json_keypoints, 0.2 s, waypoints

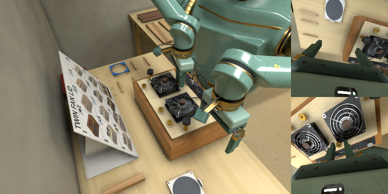R 387 -25 165, 0 0 -100, -54 -84 0, 28. L 515 208 200, 0 0 -100, -33 -94 0, 107. Base. Camera 843 323 660, -44 -55 -71, -74 67 -6
{"right": {"points": [386.9, -24.5, 285.4, 400.0, -4.7, 165.4, 374.1, -44.7, 165.4]}, "left": {"points": [514.2, 207.6, 319.9, 493.5, 147.9, 199.7, 536.0, 267.8, 200.1]}, "base": [0.0, 0.0, 0.000]}

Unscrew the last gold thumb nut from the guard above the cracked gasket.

{"right": {"points": [386.6, -24.5, 285.9, 393.5, -14.2, 165.8, 380.0, -35.2, 165.9]}, "base": [0.0, -0.1, 0.000]}
